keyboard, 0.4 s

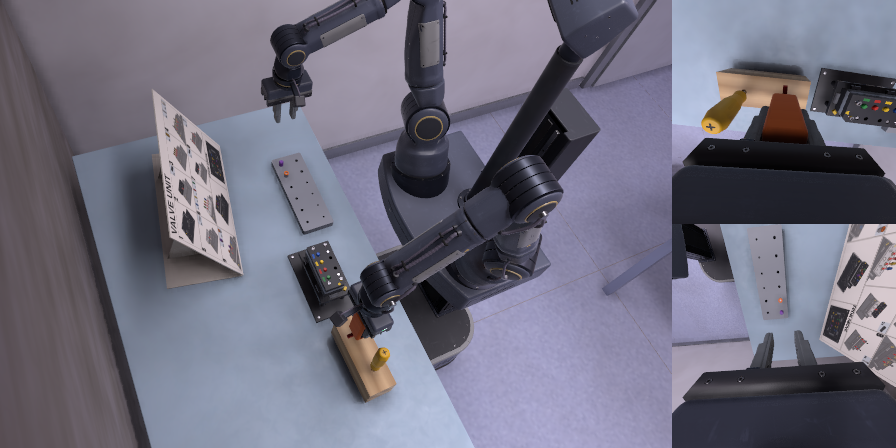R 7 1078 914, 0 100 0, -91 0 -41, 29. L 207 1180 422, 0 100 0, -45 0 89, 42. Base. Camera 1349, 11 86 49, 99 -12 0

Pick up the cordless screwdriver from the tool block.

L> r23 x10
